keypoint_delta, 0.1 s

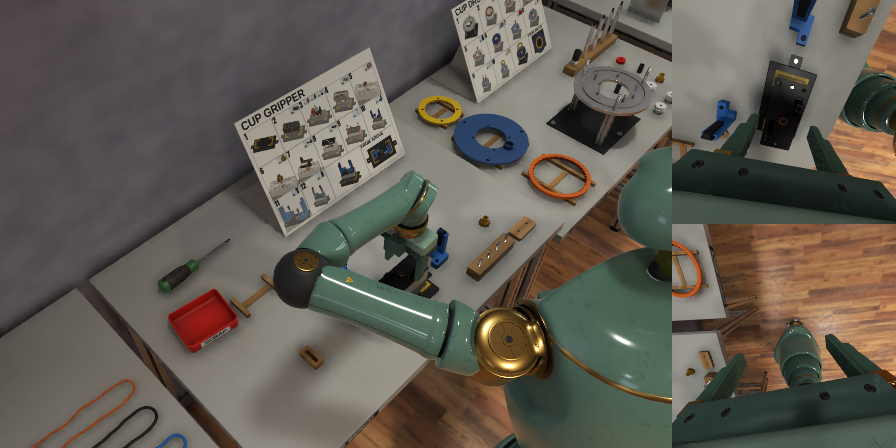R 756 952 880, 0 100 0, 82 0 -57, 110. L 138 1056 786, 1 100 0, 74 0 -67, 68. Base. Camera 1184, 0 76 65, 100 0 0

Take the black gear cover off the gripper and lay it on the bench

R500500500 L498504499496500496501500501 B500500500
